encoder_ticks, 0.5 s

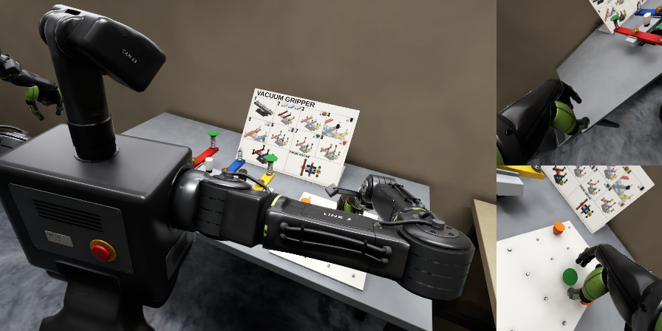R joints 61 103 -78 110 95 -36 -6, 376 -482 60, 0 0 -100, 98 19 0, 55, tips 15 12 125, 23 82 125, 6 82 125, -10 40 66, -21 39 60. L joints 45 120 -32 117 123 -58 -12, 330 420 266, 0 0 -100, -94 34 0, 20, tips 15 -22 124, 15 -71 125, 7 -44 74, -10 -40 66, -21 -39 60. Torso joints 411. Base. Camera -359 -344 660, 83 18 -53, 25 -97 6
2746,3221,1162,3297,3124,1639,1980,55,15,12,125,23,82,125,6,82,125,-10,40,66,-21,39,60,2558,3410,1685,3381,3452,1383,1911,20,15,-22,124,15,-71,125,7,-44,74,-10,-40,66,-21,-39,60,411,0,0,2048

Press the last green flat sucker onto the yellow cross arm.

2744,3216,1164,3297,3116,1638,1988,56,15,12,124,23,82,125,6,82,125,-10,40,65,-21,39,60,2558,3410,1685,3381,3452,1383,1911,20,14,-22,124,15,-72,125,7,-43,74,-10,-40,66,-21,-40,60,411,0,0,2048
